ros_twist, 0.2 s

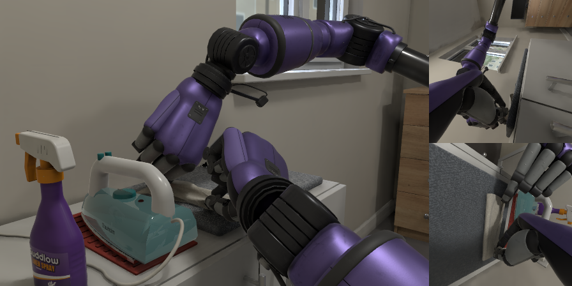R 1033 -393 858, 57 -49 -66, 21 86 -47, 0, tips 26 71 218, 30 92 221, 11 78 110, -18 75 98, -39 73 89. L 898 -257 854, 51 -72 -47, 42 68 -60, 0, tips 26 -70 216, 30 -92 217, 11 -79 110, -18 -75 98, -39 -73 89. Camera 949 470 1112, -6 -98 -20, -100 7 -1

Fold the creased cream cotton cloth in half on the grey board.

right_twist: {linear: {x: 0.000, y: 0.000, z: 0.000}, angular: {x: 0.00, y: 0.00, z: 0.00}}
right_gripper: {position: 0.000}
right_thumb: {thumb_x: 0.000, thumb_y: 0.000, thumb_z: 0.000}
right_index: {index_x: 0.000, index_y: 0.000, index_z: 0.000}
right_middle: {middle_x: 0.000, middle_y: 0.000, middle_z: 0.000}
right_ring: {ring_x: 0.000, ring_y: 0.000, ring_z: 0.000}
right_little: {little_x: 0.000, little_y: 0.000, little_z: 0.000}
left_twist: {linear: {x: 0.000, y: 0.000, z: 0.000}, angular: {x: 0.00, y: 0.00, z: 0.00}}
left_gripper: {position: 0.000}
left_thumb: {thumb_x: 0.000, thumb_y: 0.000, thumb_z: 0.000}
left_index: {index_x: 0.000, index_y: 0.000, index_z: 0.000}
left_middle: {middle_x: 0.000, middle_y: 0.000, middle_z: 0.000}
left_ring: {ring_x: 0.000, ring_y: 0.000, ring_z: 0.000}
left_little: {little_x: 0.000, little_y: 0.000, little_z: 0.000}
